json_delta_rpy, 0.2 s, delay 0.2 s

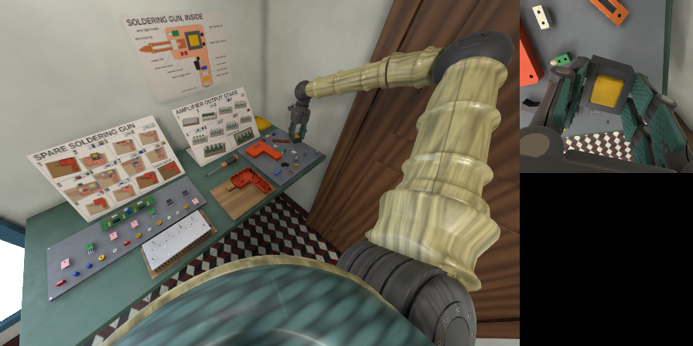R 740 -571 909, 0 0 -100, -18 -98 0, 46. Base. Head -27 47. Camera 122 -43 1455, 61 -30 -73, -45 -89 0

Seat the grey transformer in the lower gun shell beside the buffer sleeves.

{"arm": {"position": {"x": -12.0, "y": 49.9, "z": 0.8}, "rotation": {"roll": -0.1, "pitch": 0.3, "yaw": -9.4}, "grip": 0.33}}
